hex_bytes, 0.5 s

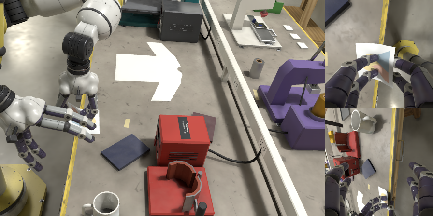R -243 841 751, 64 77 5, -76 64 -6, 202, tips 29 -117 235, 29 117 235, -29 117 235, -29 -117 235. L -243 932 1005, -4 100 -1, -99 -4 -16, 21, tips 29 33 234, 29 -13 235, -29 -13 234, -29 33 235. Camera 1842, 8 64 76, 99 -12 0

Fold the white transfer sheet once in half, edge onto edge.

8008008008008008000008008008008008008008008008008008008007F58917BBBC981383EE5B800800800800800800800800800800800800
